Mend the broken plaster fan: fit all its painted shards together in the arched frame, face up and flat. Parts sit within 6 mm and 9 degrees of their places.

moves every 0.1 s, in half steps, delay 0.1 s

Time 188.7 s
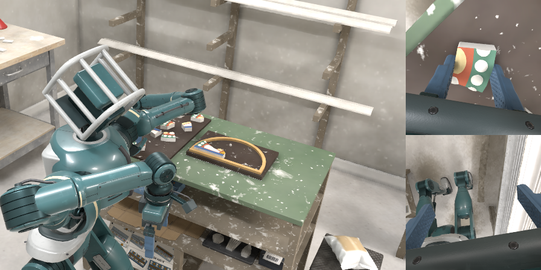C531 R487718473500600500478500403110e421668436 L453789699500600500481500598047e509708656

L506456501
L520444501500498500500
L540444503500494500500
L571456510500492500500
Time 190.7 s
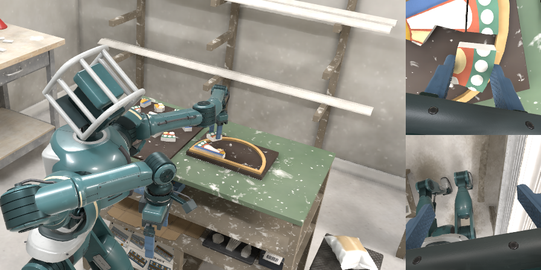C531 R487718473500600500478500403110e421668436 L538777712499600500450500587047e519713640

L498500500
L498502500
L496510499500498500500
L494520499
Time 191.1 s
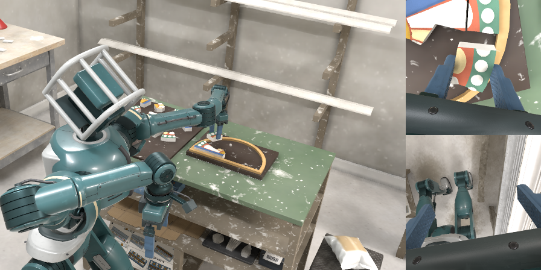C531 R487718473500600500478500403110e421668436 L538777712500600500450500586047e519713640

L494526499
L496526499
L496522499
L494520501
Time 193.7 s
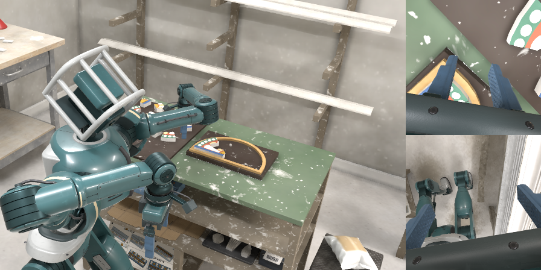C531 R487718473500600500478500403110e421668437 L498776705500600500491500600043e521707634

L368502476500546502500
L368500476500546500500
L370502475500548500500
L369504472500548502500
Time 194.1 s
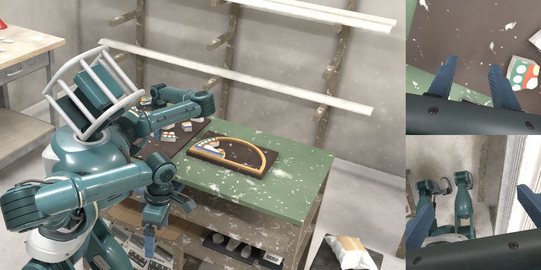C531 R487718473500600500478500403110e421668437 L470776699501600501525499597043e517703641

L369504470500546502500
L367500472500546502500
L372498475500546502500e443516578
L380500478500546500500
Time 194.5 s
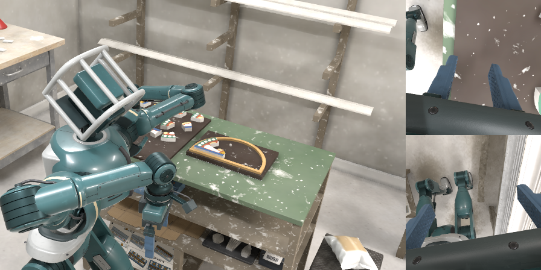C531 R487718473500600500478500403110e421668437 L443776693500600501556499583043e508703656

L399504483500538500500
L427512488500526502500
L459512493500516502500
L484506497
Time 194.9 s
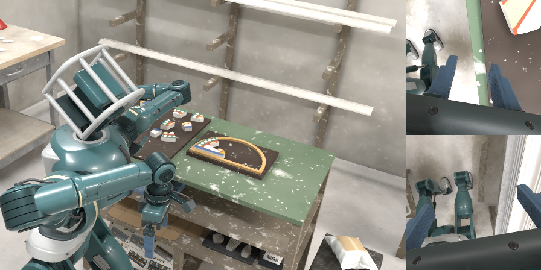C531 R487718473500600500478500403110e421667436 L424778690500600500574500567043e495706669

L496502499
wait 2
B499501500
B498505500
B497511500
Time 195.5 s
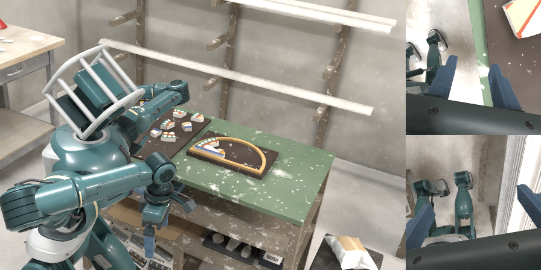C531 R487718473500600500478500403110e421667436 L422778689500600500575500566043e493707671

B495516501
B493521501
B492526501
B491530501
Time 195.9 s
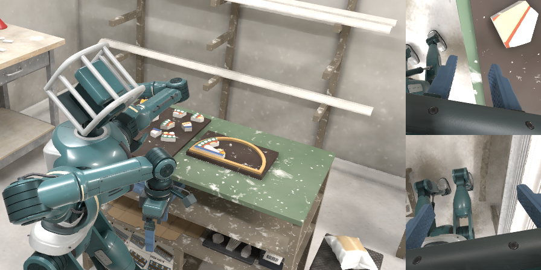C531 R487718479500600500478500402110e421667443 L422778696500600500575500566043e493707678

B491533501
B490535501
B489536501
B489537501
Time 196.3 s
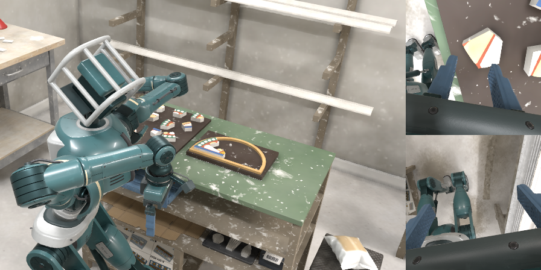C531 R486718496500600500478500402110e420667461 L420778712500600500575500566043e491707696

L500500500 B489537501
B489535501
B490533501
B491531501
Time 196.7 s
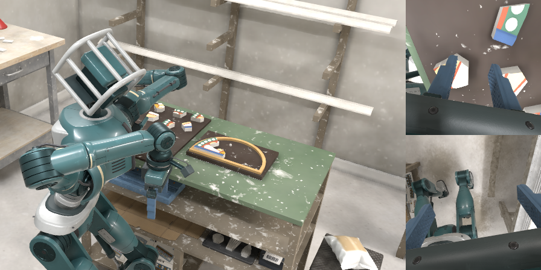C531 R485718510500600500478500402110e419667474 L419778727500600500575500566043e490707709

B492527501
B493523501
B494518500
B496513500
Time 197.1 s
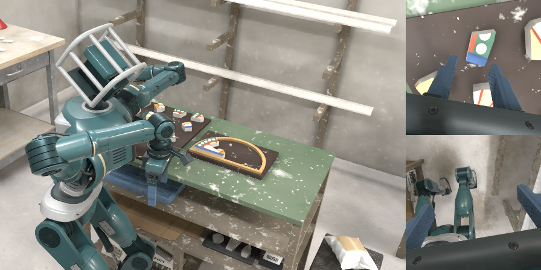C531 R485718523500600500479500402110e419667486 L418778739500600500574500567043e489707721

B498508500
hold
hold
hold
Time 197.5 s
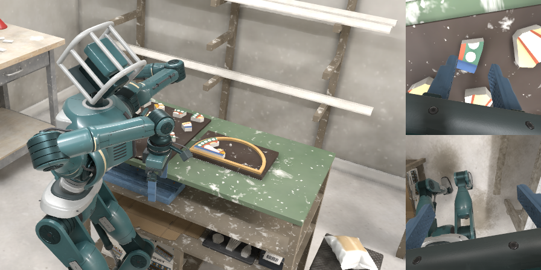C531 R484718527500600500479500402110e419667490 L417778743500600500575500567043e488707725

hold
hold
L499514496
L499526492
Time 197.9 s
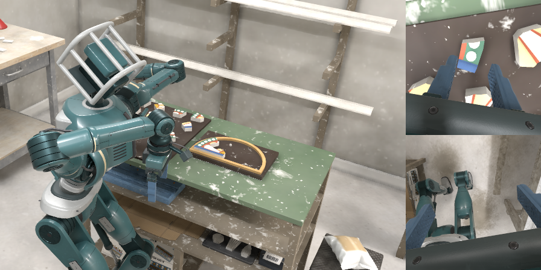C531 R484718527500600500479500402110e419667490 L417778743500600500575500567043e488707725

L499534492
L501534496500502500500
L500532498
L500528500
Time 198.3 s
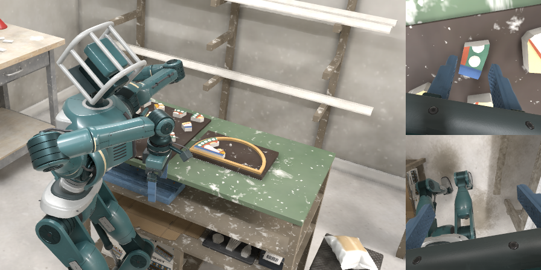C531 R484718527500600500479500402110e419667490 L417785741500600500575500566043e487707726

L500518500
hold
hold
L500498500500500500479
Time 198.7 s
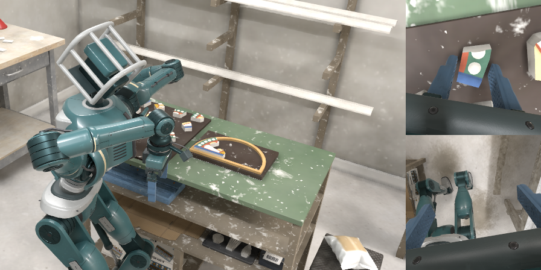C531 R484718527500600500479500402110e419667490 L417788741500600500575500566043e486707727

hold
L498500500
hold
hold
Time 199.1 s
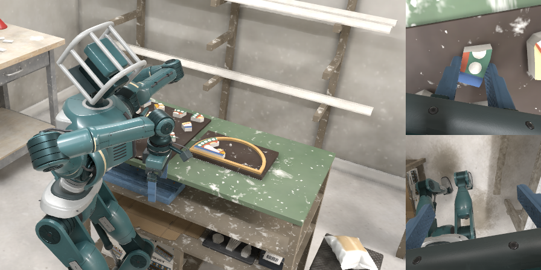C531 R484718527500600500479500402110e419667490 L417788741500600500575500566032e486707727

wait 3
L500502500
hold
L500502498
hold
hold
L502480500
L506458501
L521442497500504500500
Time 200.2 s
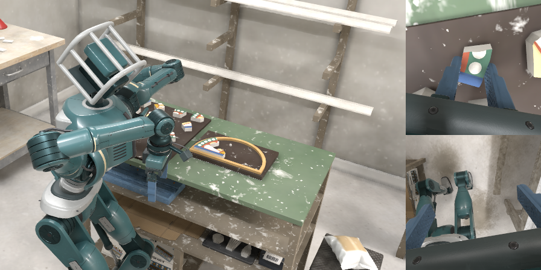C531 R484718527500600500479500402110e419667490 L418784741500600500575500566032e488707726

L544442493500508500500
L577458488500514500500
L604478483500520500500
L619490479498522500500
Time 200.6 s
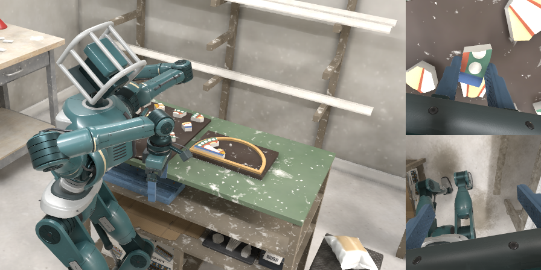C531 R484718527500600500479500402110e419667490 L429775740500600501580499560032e496704718

L621494479500522500500e573486390
L623496478500524500500
L624498474498524498500
L625498470498522498500
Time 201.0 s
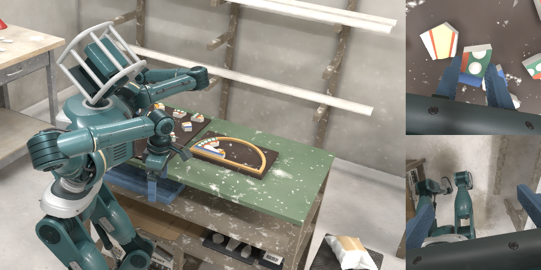C531 R484718527500600500479500402110e419667490 L456774735500600501589500545032e513700695

L623498468500522500500
L621498465500522500500
L622498463500522498500
L622498459498520498500
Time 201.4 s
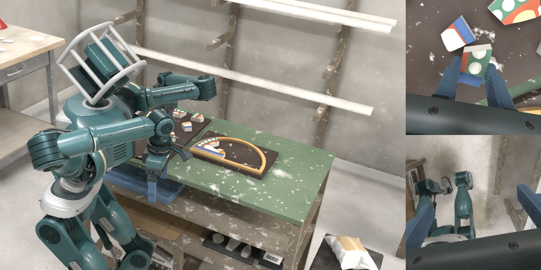C531 R484718527500600500479500402110e419667490 L482774728500600501595500531032e519699669

L621498455498520500500
L618502451500520500500
L616504450500522498500
L612502446500522498500
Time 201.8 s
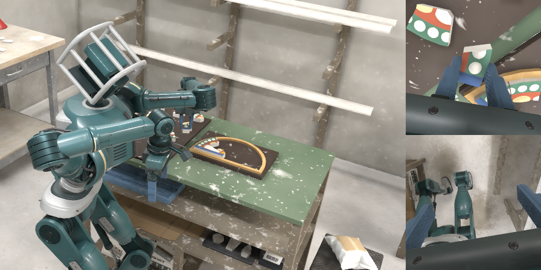C531 R484718527500600500479500402110e419667490 L507774719500600500599500516032e519700649

L611500441500520498500
L610500437500520500500
L610500437498520500500
L608500437498520498500
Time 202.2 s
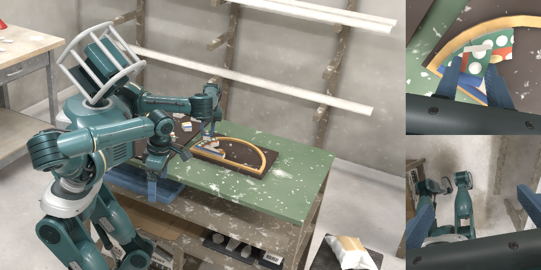C531 R484718527500600500479500402110e419667490 L531774706500600501600500500032e516702635

L604502434500520498500
L603502428500520498500
L600502423500520500500
L598502421498520500500
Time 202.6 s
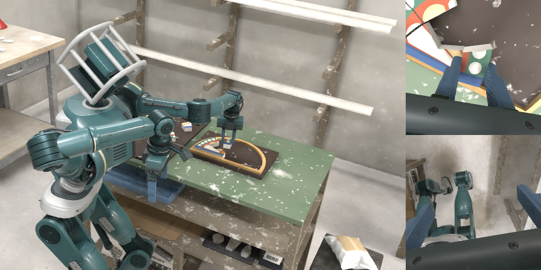C531 R484718527500600500479500402110e419667490 L554775692500600501599500486032e514705630

L594500422498520498500
L591502428500520498500
L584504433500518498500
L563510450498514500500
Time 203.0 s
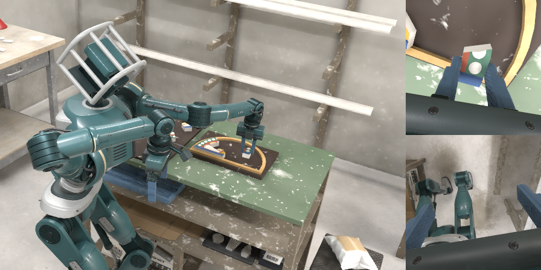C531 R484718527500600500479500402110e419667490 L574775675500600501596500471032e514709630

L539514470498508498500
L520510487
hold
L500500502500500500500
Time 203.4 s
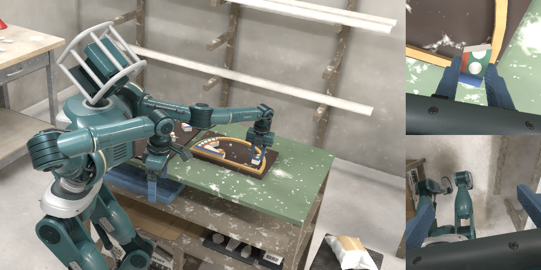C531 R484718527500600500479500402110e419667490 L581777669501600500594499466032e516712633

L500500502
hold
L500502502
L504508503
L505518505500502500500
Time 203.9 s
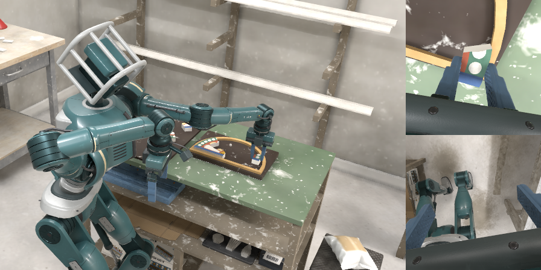C531 R484718527500600500479500402110e419667490 L581777669501600500594499466032e516712633

L505524505
L504524503
L502522498
L503520496
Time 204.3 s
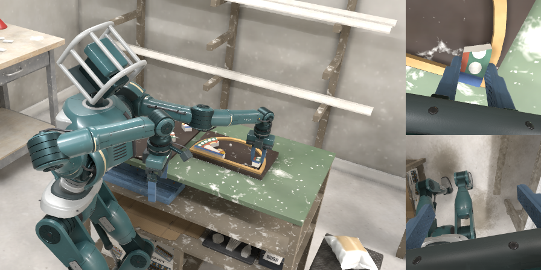C531 R484718527500600500479500402110e419667490 L582782670500600500594500465032e517714635

L503516494
L503510494
hold
hold
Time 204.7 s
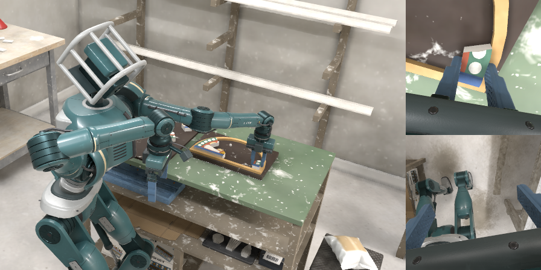C531 R484718527500600500479500402110e419667490 L583785669501600500594499465032e517716636

L500500498
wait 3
L500500500500500500514
L500500500500500500507
hold
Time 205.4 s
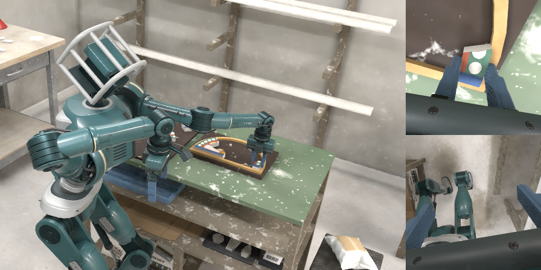C531 R484718527500600500479500402110e419667490 L583785669501600500594499465035e517716635

hold
L498488502
L495466505500498500500
L477454518500490500500e494464487
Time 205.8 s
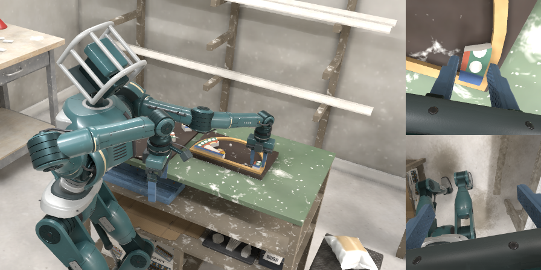C531 R484718527500600500479500402110e419667490 L583784669501600500594499465039e517716635

L446458542500478500500
L421474564500470500524
L406486578500464500500
L401496583500462502500
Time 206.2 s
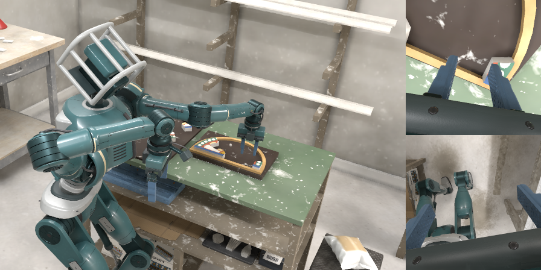C531 R484718527500600500479500402110e419668490 L568776681502600500599498485051e514708630

L400500587500460502500
L400500587500460502500
L400500587502458502500
L399500587502458502500
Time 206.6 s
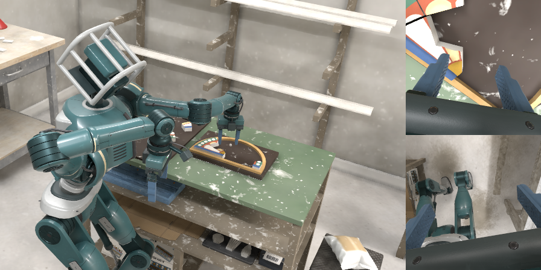C531 R484718527500600500479500402110e419668490 L549776697501600500599499511063e514706631

L399502585500460502500
L399502585500460500500
L399500585500460500500e518490566
L401500585502460502500e518492578
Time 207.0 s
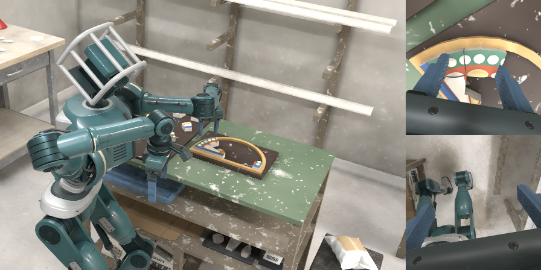C531 R484718527500600500479500402110e419668490 L527776715501600500591499540063e518705641

L402500589502460502500
L400500591500460500500
L398502589500460500500
L401500585500460500500
